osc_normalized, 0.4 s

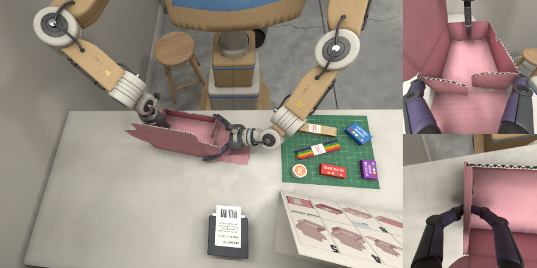R 380 -277 833, -2 -7 -100, 15 99 -7, 2, tips 0 -12 144, 0 7 142. L 411 -78 838, -14 -88 -45, -99 15 0, 126, tips 0 85 140, 0 -87 138. Base. Camera 659 20 1573, -33 -16 -93, -8 99 -15

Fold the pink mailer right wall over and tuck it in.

[0.003, 0.007, -0.004, -0.093, 0.011, 0.008, 1.00, 0.000, 0.000, 0.000, 0.000, 0.000, 0.000, 0.000, 0.000, 0.000, 0.000, 0.000, 0.000, -1.00, 0.000, -0.033, 0.013, 0.000, 0.041, 0.023, 0.000, 0.000, 0.000]
